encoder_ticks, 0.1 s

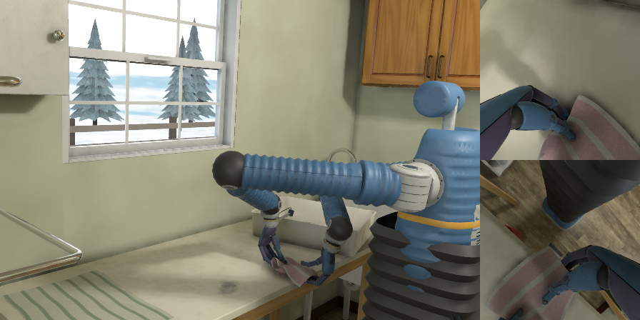R joints 77 -1 -108 124 52 -96 -52, 384 180 36, 86 0 -52, -52 1 -86, 34, tips 15 17 145, 23 66 142, 6 66 142, -11 67 138. L joints 97 45 -120 117 85 -67 72, 509 176 23, -64 0 -77, -77 0 64, 3, tips 14 -23 145, 22 -40 142, 8 -41 142, -10 -43 138. Torso joints 451. Camera -521 1585 703, 66 -73 -16, -73 -68 5
2929,2037,820,3456,2635,955,1461,34,15,17,145,23,66,142,6,66,142,-11,67,138,3148,2558,685,3382,3013,1291,2864,3,14,-23,145,22,-40,142,8,-41,142,-10,-43,138,451

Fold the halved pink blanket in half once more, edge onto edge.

2927,2036,817,3456,2633,955,1463,16,15,28,145,23,56,142,6,55,142,-11,57,138,3148,2558,685,3382,3013,1291,2864,0,17,-58,141,17,-25,133,5,-31,136,-10,-42,137,451
